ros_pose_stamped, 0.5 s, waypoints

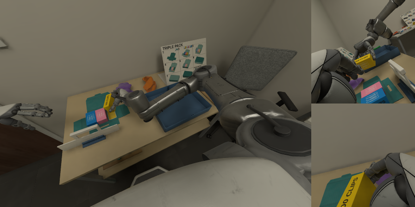R 567 71 135, 21 73 -66, 96 -27 1, 89, tips 10 -1 135, 26 104 136, 7 104 136, -11 47 60. L 547 401 152, -12 -50 -86, -10 86 -49, 104, tips 9 10 133, 25 -112 135, 6 -112 136, -11 -113 131. Base. Camera 127 -25 587, 59 -23 -78, -36 -93 0
right_pose: {position: {x: 0.5671, y: 0.0713, z: 0.1352}, orientation: {x: -0.724, y: -0.552, z: -0.332, w: 0.248}}
right_gripper: {position: 0.0888}
right_thumb: {thumb_x: 0.0101, thumb_y: -0.0009, thumb_z: 0.1347}
right_index: {index_x: 0.0262, index_y: 0.1044, index_z: 0.1360}
right_middle: {middle_x: 0.0069, middle_y: 0.1038, middle_z: 0.1358}
right_ring: {ring_x: -0.0112, ring_y: 0.0467, ring_z: 0.0603}
left_pose: {position: {x: 0.5468, y: 0.4006, z: 0.1521}, orientation: {x: 0.032, y: -0.963, z: 0.259, w: 0.072}}
left_gripper: {position: 0.1037}
left_thumb: {thumb_x: 0.0087, thumb_y: 0.0102, thumb_z: 0.1329}
left_index: {index_x: 0.0249, index_y: -0.1124, index_z: 0.1349}
left_middle: {middle_x: 0.0064, middle_y: -0.1123, middle_z: 0.1358}
left_ring: {ring_x: -0.0114, ring_y: -0.1132, ring_z: 0.1313}
base: {forward: 0.0000, left: 0.0000, turn_left: 0.000}

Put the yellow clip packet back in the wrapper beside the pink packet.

right_pose: {position: {x: 0.5755, y: 0.0661, z: 0.0768}, orientation: {x: -0.707, y: -0.519, z: -0.388, w: 0.283}}
right_gripper: {position: 0.0744}
right_thumb: {thumb_x: 0.0061, thumb_y: 0.0282, thumb_z: 0.1347}
right_index: {index_x: 0.0247, index_y: 0.0889, index_z: 0.1377}
right_middle: {middle_x: 0.0067, middle_y: 0.0915, middle_z: 0.1349}
right_ring: {ring_x: -0.0111, ring_y: 0.0468, ring_z: 0.0603}
left_pose: {position: {x: 0.5469, y: 0.4005, z: 0.1516}, orientation: {x: 0.032, y: -0.963, z: 0.259, w: 0.072}}
left_thumb: {thumb_x: 0.0093, thumb_y: 0.0097, thumb_z: 0.1335}
left_index: {index_x: 0.0249, index_y: -0.1125, index_z: 0.1348}
left_middle: {middle_x: 0.0064, middle_y: -0.1120, middle_z: 0.1351}
